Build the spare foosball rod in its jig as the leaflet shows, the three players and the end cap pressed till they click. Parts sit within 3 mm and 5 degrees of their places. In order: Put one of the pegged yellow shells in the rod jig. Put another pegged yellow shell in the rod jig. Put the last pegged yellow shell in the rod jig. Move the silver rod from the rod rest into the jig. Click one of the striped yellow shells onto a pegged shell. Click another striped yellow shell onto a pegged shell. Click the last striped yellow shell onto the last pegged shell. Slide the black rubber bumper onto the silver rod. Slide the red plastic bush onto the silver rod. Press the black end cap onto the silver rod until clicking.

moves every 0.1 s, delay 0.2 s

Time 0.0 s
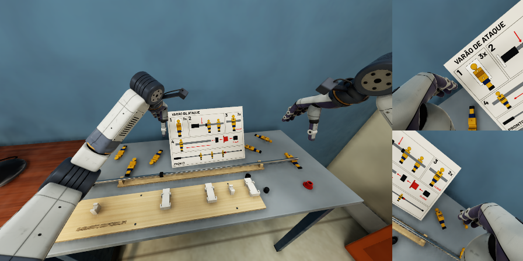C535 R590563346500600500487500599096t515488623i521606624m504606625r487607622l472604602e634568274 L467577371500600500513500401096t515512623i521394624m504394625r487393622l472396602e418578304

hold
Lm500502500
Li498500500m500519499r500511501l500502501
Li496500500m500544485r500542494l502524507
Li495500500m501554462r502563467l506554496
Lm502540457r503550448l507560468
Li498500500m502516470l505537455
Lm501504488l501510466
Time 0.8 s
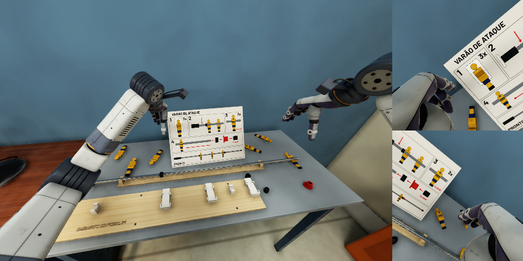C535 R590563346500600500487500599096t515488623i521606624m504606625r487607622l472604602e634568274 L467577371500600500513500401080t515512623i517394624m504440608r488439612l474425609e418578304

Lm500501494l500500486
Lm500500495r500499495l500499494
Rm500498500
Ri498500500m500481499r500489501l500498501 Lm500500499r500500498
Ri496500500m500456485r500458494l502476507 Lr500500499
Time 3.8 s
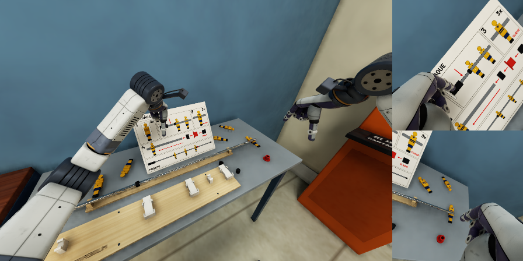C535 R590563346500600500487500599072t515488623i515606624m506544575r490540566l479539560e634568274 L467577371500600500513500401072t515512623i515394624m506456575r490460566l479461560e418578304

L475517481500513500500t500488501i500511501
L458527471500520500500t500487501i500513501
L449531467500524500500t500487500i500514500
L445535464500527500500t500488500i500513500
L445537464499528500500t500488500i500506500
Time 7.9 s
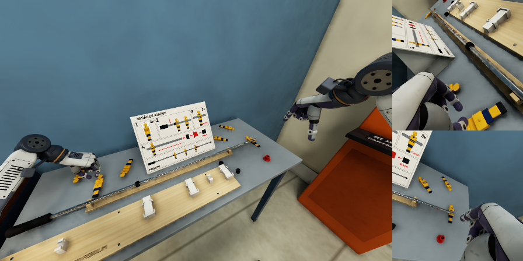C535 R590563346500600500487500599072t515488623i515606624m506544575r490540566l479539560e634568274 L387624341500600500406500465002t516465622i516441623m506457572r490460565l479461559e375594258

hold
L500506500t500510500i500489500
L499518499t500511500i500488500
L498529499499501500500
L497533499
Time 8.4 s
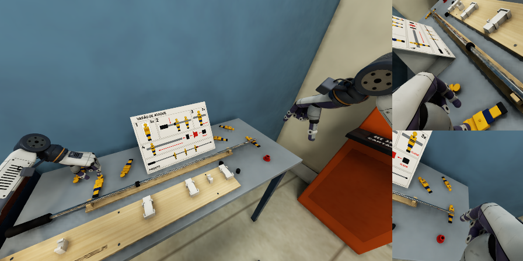C535 R590563346500600500487500599072t515488623i515606624m506544575r490540566l479539560e634568274 L386624341500600500406500465019t515477625i515430625m506457574r490460566l479461560e375594258

L498529500
L499520500
L500510500
L500506500
hold
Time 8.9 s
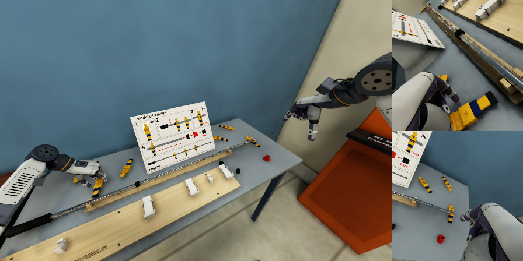C535 R590563346500600500487500599072t515488623i515606624m506544575r490540566l479539560e634568274 L386638340500600499406500466032t515485625i515421625m506457574r490460566l479461560e377598258

hold
L500500500
Lt500494500i500511500
L500500500
Lt500494500i500505500
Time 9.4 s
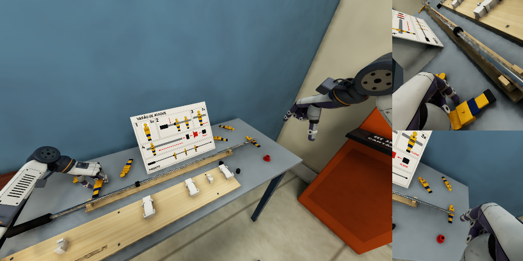C535 R590563346500600500487500599072t515488623i515606624m506544575r490540566l479539560e634568274 L386639340500600499406500466032t515485625i515421625m506457574r490460566l479461560e377598257

Lt500495500i500503500
Lt500496500
Lt500497499i500505499
Lt501487497i502514497m500500498r500500498l500500498
Lt500497499i500503499m500499500r500500499l501500500
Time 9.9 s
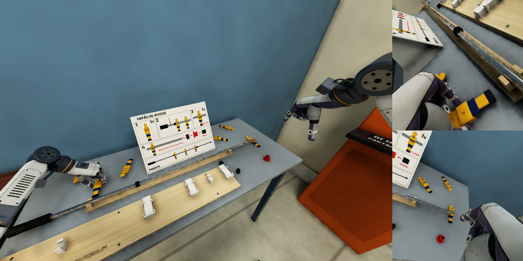C535 R590563346500600500487500599072t515488623i515606624m506544575r490540566l479539560e634568274 L386639340500600499406500466019t515477625i515430626m506457574r490460566l479461560e377598257

Lt501492499i501507499m500500499r500500498l500500499
Lt501486497i501512497m500500497r500500497l500500497
L500497500l501500497
L500490500t501489497i501511497m500500497r500500497
L500479500t501492498i501508498m500500497r500500497l501499498
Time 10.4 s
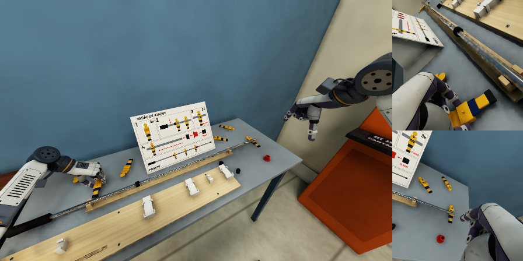C535 R590563346500600500487500599072t515488623i515606624m506544575r490540566l479539560e634568274 L386639340500600499406500466016t515475624i515433625m506457572r490460564l479461558e377598257

L500470500t500495499i501506499m500500497l500500498
L499467500t500496499i501505499m500500497r500499498l500499498
L499469500i500504499
L499478500m500499500l500499500
L500489500m500500501r499499501l500500501
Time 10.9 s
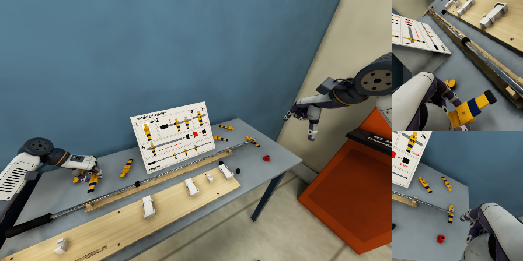C535 R590563346500600500487500599072t515488623i515606624m506544575r490540566l479539560e634568274 L385627341500600499406500466016t515476624i515432625m506456567r490460559l479460554e376595258

Lt500493499i501507499r499499500
Lt501491499i502509498m500500499r500499499l500500499
L500500500i502510498m500499498r500499498l500499498
L502499499t501493499i501507499m500499498r500499498
L512497494500499501500t500495499i500505499
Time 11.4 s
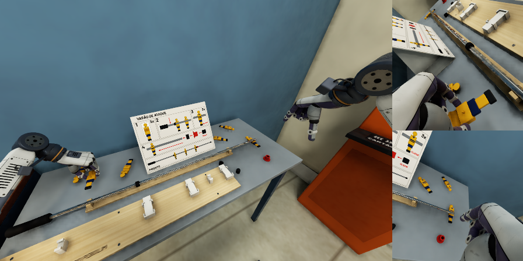C535 R590563346500600500487500599072t515488623i515606624m506544575r490540566l479539560e634568274 L385623340500600499406500466016t515475624i515432625m507456566r490458559l478460554e375593259

L524496488t500496499i500504499m500500501r500500501l501500501e494502484
L539494481501498502500t500497499i500503499m500501502r500501502l501501502
L550493476500498502500t500498500m500501503r500501503l501501503
L558493473500498502500i500502500m500501504r500501503
L562495473500498501500i500503500l500501502
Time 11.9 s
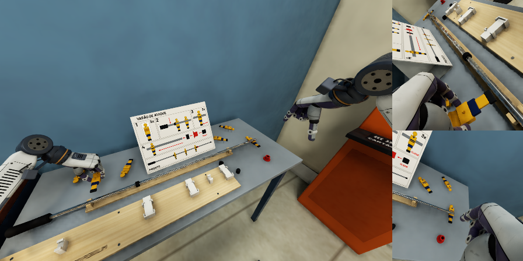C535 R590563346500600500487500599072t515488623i515606624m506544575r490540566l479539560e634568274 L396621335498600500407498464017t515476624i515432625m507456566r490458559l479459554e373594254

L563498473500498501500
L563500474500498502500r500500501
L562502474500497502500i501502499m500499501r500500501l500500501
L560504475500497502500t500498499m500499502r500500501
L557506475500498501500r500500501l500500501
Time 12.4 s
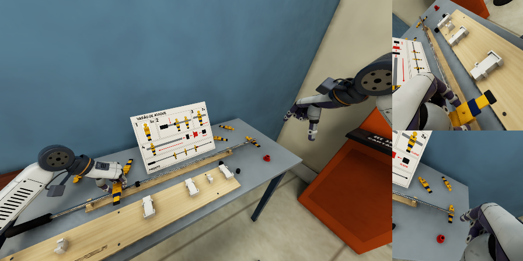C535 R590563346500600500487500599072t515488623i515606624m506544575r490540566l479539560e634568274 L426620322493600500408494461017t515476625i515432626m507457570r490459562l479461556e373598247

L552508477500498501500t500499500i500502500r500500501
L543508481t500495499i500506499
L531507487500499501500t501490498i501510498m500500498r500500499l500500499
L516504494t501488497i501511497m500500497r500500497l501499498
Lt501492498i501508498m500500497
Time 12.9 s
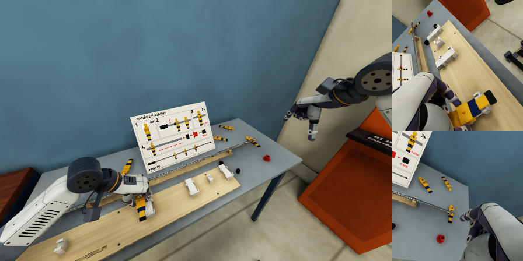C535 R590563346500600500487500599072t515488623i515606624m506544575r490540566l479539560e634568274 L451623311491600500410492457017t515476624i515432625m507456571r490459564l479461557e379605251

Lt501494499i501506499m500500497r500500497l501499498
Lt500495499i500505499m500500497l500500498
Lt500495499r500499498
L501505501t500496499i500504499m499500500r500499500
L503514502500499499500t500497500m500500502r500500501l500500501
